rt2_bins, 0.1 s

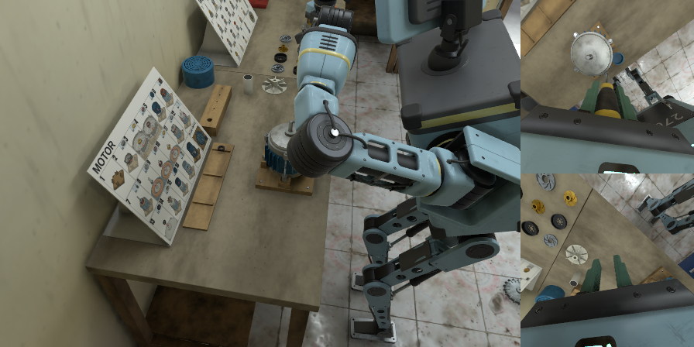R 395 -352 232, 0 0 -100, -77 64 0, 24. L 376 18 288, 6 -7 -100, -77 -64 0, 29. Base. Camera 374 877 927, 12 -66 -74, -98 -18 1

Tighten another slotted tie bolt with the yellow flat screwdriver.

0 128 128 128 128 128 128 200 128 128 132 128 128 128 255 128 128 128
